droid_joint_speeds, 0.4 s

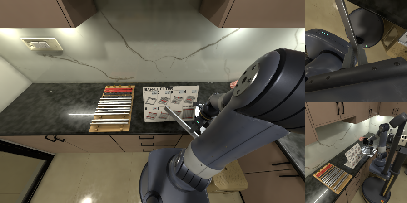R joints 31 15 120 8 64 -75, 258 -83 212, -20 27 -94, 59 -73 -34, 11. Torso joints 575. Base. Head 0 52. Camera 16 153 787, 62 0 -78, 0 -100 0

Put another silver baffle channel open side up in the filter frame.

[0.91, 0.36, -0.43, -0.07, 0.45, -0.25, 1.00, 0.000, 0.000, 0.000, 0.000, 0.00, 0.00]
